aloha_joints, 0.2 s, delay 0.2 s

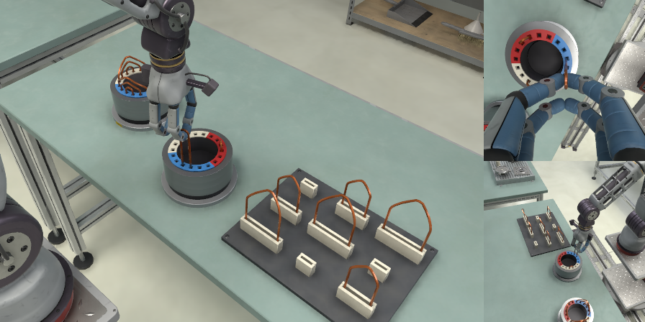R joints -1 5 128 0 47 160, 661 11 1029, 0 1 -100, -93 -36 0, 0, tips 18 -5 145, 18 6 144, -18 6 144, -18 -6 144. Torso joints 409. Base. Camera 217 -539 1636, 54 46 -71, 66 -75 1
[-0.025, 0.088, 2.235, 0.008, 0.819, 2.797, 0.00, 0.018, -0.005, 0.145, 0.018, 0.006, 0.144, -0.018, 0.006, 0.144, -0.018, -0.006, 0.144, 0.409, 0.000, 0.000, 0.000]

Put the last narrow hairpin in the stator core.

[-0.022, 0.090, 2.243, 0.008, 0.809, 2.794, 0.00, 0.018, -0.001, 0.143, 0.018, 0.000, 0.141, -0.018, 0.002, 0.142, -0.018, -0.002, 0.142, 0.409, 0.000, 0.000, 0.000]
